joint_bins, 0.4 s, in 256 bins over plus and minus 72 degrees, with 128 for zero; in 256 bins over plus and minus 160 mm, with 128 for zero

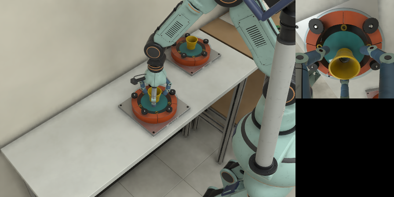R joints -18 25 116 -4 33 78, 400 136 912, 0 0 -100, 54 -84 0, 74, tips 0 -45 147, 39 23 146, -39 23 146. Torso joints 288. Base. Camera -186 945 1932, 42 -55 -72, -79 -61 1

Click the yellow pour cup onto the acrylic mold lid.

128 123 127 129 134 128 134 128 128 128 128 128 128 128 128 128 128 128 128 128
